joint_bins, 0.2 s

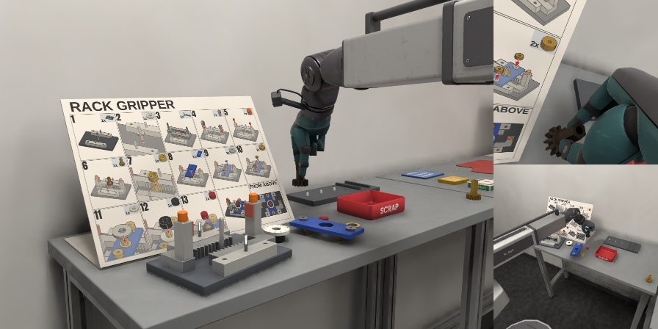R joints 18 87 184 -14 -53 26, 774 -264 112, 0 2 -100, 78 -63 -1, 0, tips 15 35 121, 16 59 122, 7 33 70, -8 29 65, -17 31 57. Torso joints 713. Camera 165 490 280, 71 -69 -16, -70 -72 -1

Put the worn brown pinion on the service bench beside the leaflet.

132 117 139 124 138 135 0 128 128 128 128 128 128 128 128 128 128 128 128 128 128 128 128
